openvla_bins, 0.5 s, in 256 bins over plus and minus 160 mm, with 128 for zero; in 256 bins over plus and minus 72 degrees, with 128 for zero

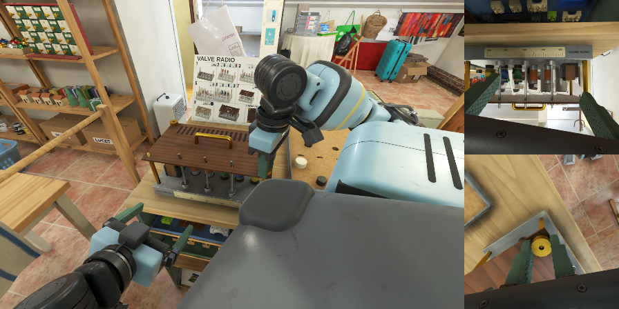R 80 33 461, 1 77 64, -53 54 -65, 24. L -148 140 412, 21 -21 96, -92 -37 12, 110. Base. Head -55 40. Camera 1326, 0 -77 -64

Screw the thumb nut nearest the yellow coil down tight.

128 128 128 128 128 128 91 128 128 128 128 128 128 255 128 128 128 128 128
